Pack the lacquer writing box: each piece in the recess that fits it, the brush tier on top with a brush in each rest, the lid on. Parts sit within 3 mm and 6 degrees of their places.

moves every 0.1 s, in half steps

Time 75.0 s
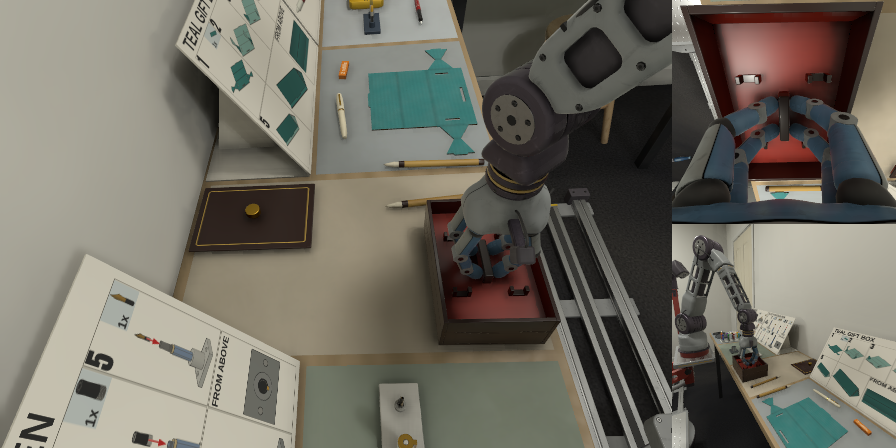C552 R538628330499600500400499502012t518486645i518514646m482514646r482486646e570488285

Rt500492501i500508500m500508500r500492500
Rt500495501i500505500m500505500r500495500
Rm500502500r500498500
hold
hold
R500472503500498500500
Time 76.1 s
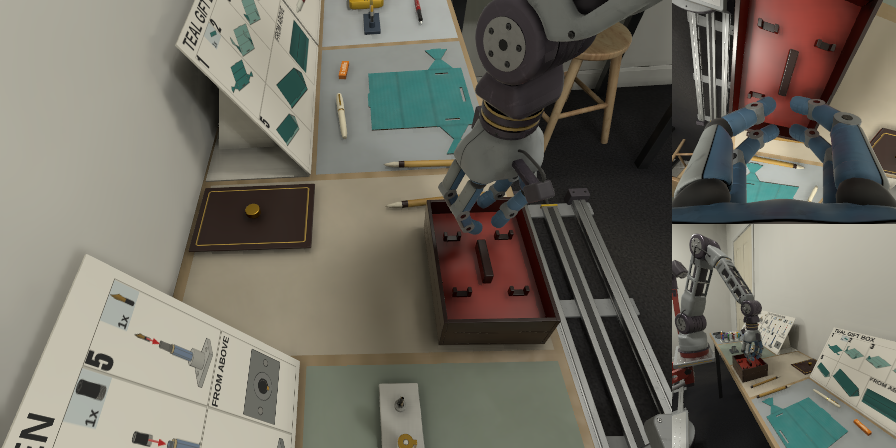C552 R536617343499600500406499466016t518483646i518515645m482515645r482485645e573487285

R481504626502410499500t500497501i500505502m500505502r500495502
R482502627502408499500
R485502628502408499500
R485502625502408499500
R487502618503412500500
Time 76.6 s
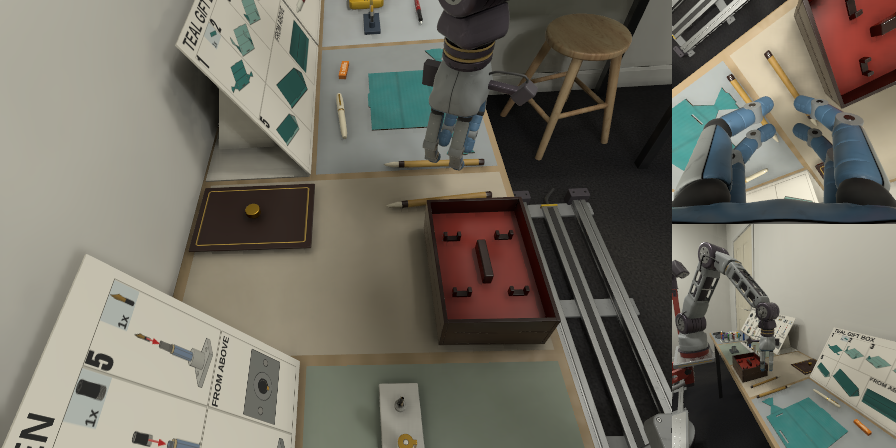C552 R532618375500600499457499410022t518481646i518519647m482518647r482481647e568499305

R487508605501420502500m500501500
R493532580501440502500
R494558551502462499500
R499566524502482499500
R498560507
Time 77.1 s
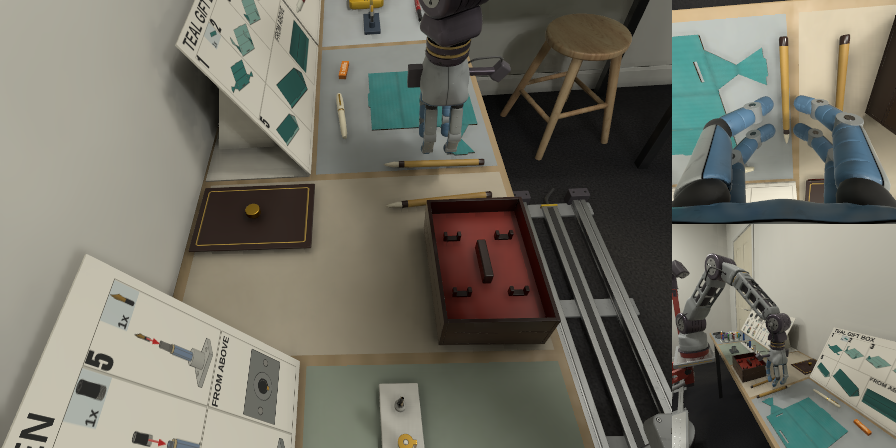C552 R531628390501600499494499400022t518481646i518519647m482519647r482481647e564512319

R500536500
R499516498501500502500
hold
hold
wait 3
R499518496
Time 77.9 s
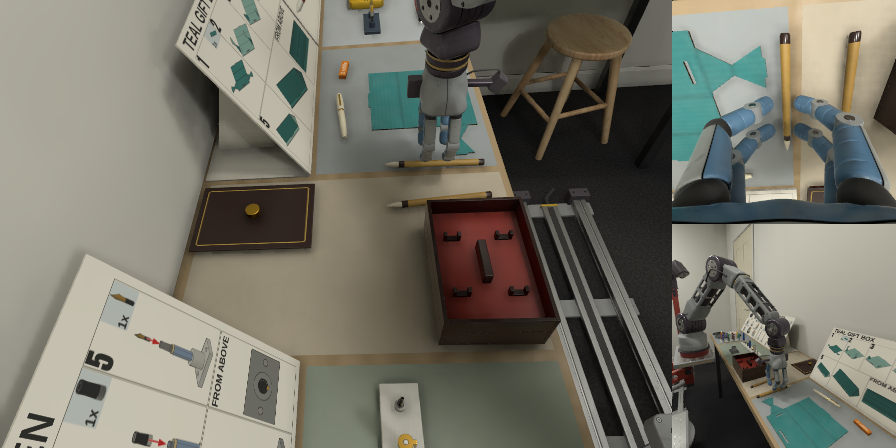C552 R531631390500600500495500400022t518481646i518519647m482519647r482481647e563514320

R499534493
R499540496
R500530500
R500518500
R500506500502500499500
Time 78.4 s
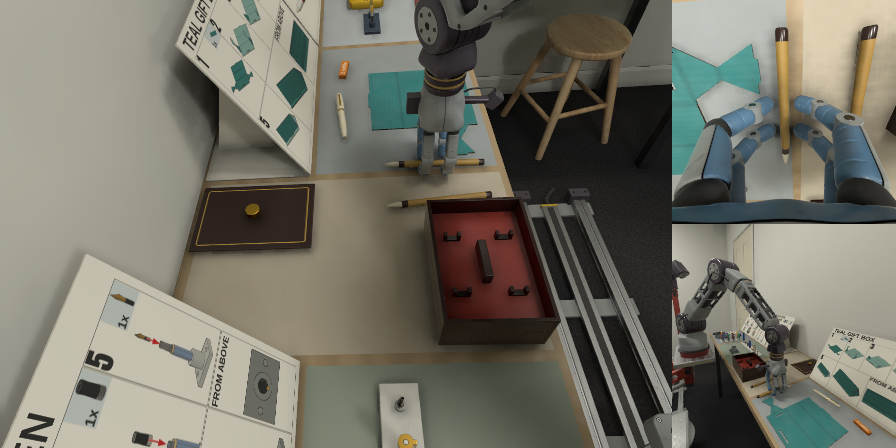C552 R530638389500600500495500400022t518481646i518519647m482519647r482481647e562517322

hold
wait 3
R500502500
R500504500t500503500i500497500m500496500r500503500
Rt500504500i500495500m500495500r500505500
Rt500504500
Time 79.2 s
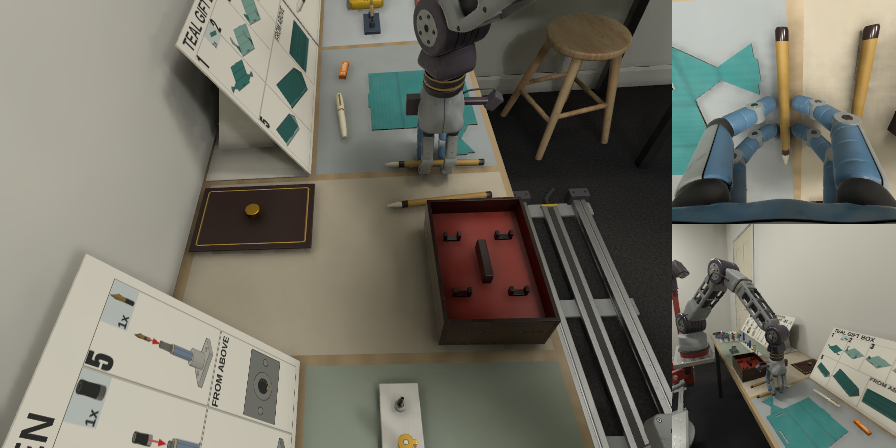C552 R530639389500600500495500400016t518484646i518516647m482516647r482484647e562517322

Rt500504500i500495500m500495500r500505500
Rt500504500i500495500m500495500r500505500
Rt500504500i500495500m500495500r500505500
Rt500502500i500498500m500495500r500505500
Ri500497498m500497498r500503498
Rt500501499m500497498r500503498
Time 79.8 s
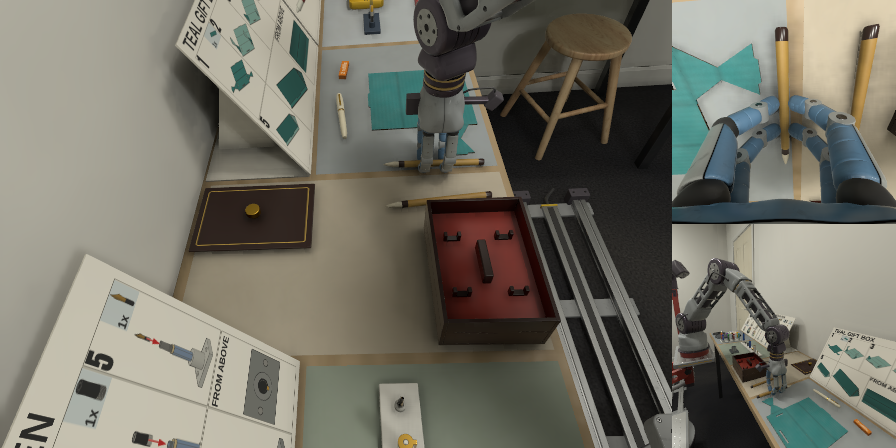C552 R530639389500600500495500400009t518488647i518513647m482513647r482488647e562517322

hold
Ri500497499
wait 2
R500494500
R498490501
hold
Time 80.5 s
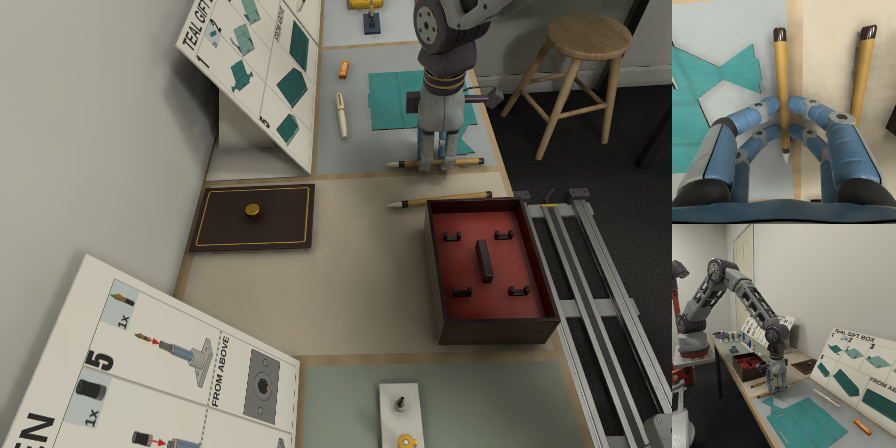C552 R530638389500600500494500400007t518488646i518511646m482511646r482489646e562516322

hold
Rm500499500
hold
hold
R501496502i500501500r500499500
R501494502t500497500i500504500m500503500r500496500
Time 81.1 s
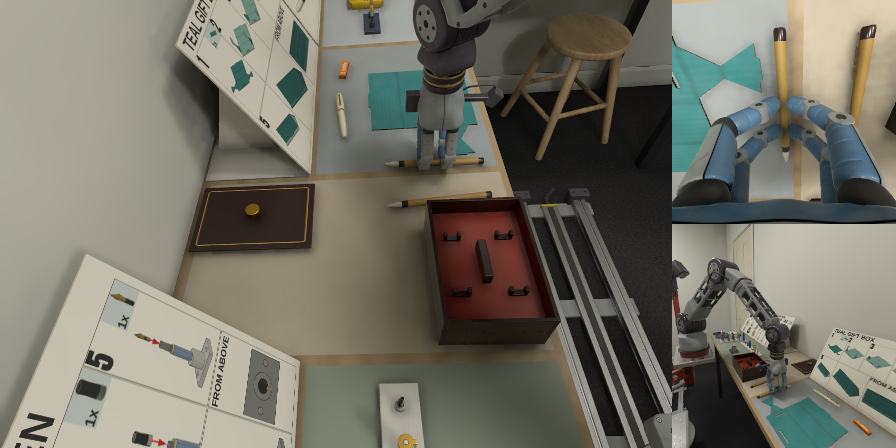C552 R530637389500600500495500400006t518489646i518510646m482510646r482490646e562516322

Rt500494501i500508501m500507501r500492501
Rt500493501i500508501m500508501r500492501
hold
hold
hold
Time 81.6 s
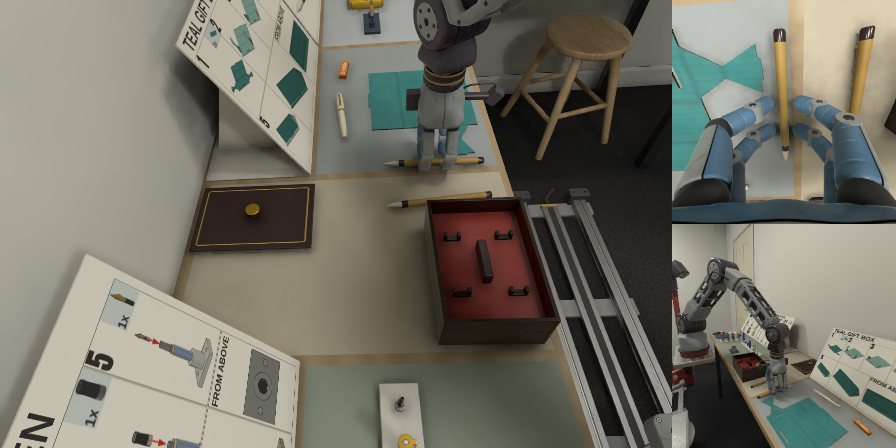C552 R530637389500600500495500400022t518481647i518519647m482519647r482481647e562516322

Rm500501500
hold
hold
R500506500498498501500
R500510500
R501510502500498500500
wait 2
